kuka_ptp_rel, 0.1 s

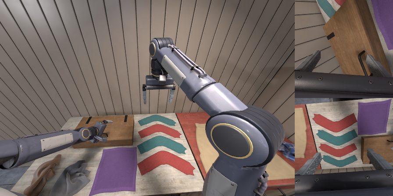R joints -47 28 -25 52 -8 111 22, 438 -85 522, 0 0 -100, 0 100 0, 110. L joints 32 16 25 120 -11 3 47, 515 237 238, 68 -24 -70, -55 47 -69, 110. Torso joints 563. Base. Camera 61 -6 795, 83 -6 -56, -8 -100 0

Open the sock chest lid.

L: PTP_REL {A1 -2.02, A2 2.64, A3 -1.71, A4 1.76, A5 1.99, A6 -6.08, A7 1.24}
